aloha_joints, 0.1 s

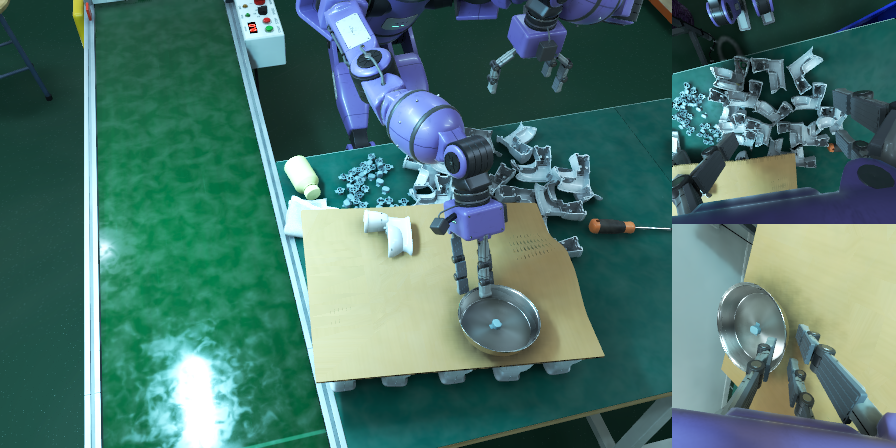R joints 130 34 -57 25 -115 69 103, 965 -111 145, 54 4 -84, -83 -9 -54, 25. L joints 130 70 -52 104 -71 115 -110, 558 126 251, -1 0 -100, 0 100 0, 128. Torso joints 216. Camera 1582 -552 1185, -61 16 -78, 23 97 1
[2.277, 1.213, -0.916, 1.812, -1.235, 2.011, -1.913, 1.00, 2.263, 0.598, -0.997, 0.440, -2.011, 1.211, 1.798, 0.19, 0.216]

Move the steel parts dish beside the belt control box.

[2.277, 1.214, -0.916, 1.812, -1.235, 2.011, -1.913, 1.00, 2.265, 0.587, -0.997, 0.419, -2.012, 1.201, 1.789, 0.19, 0.216]
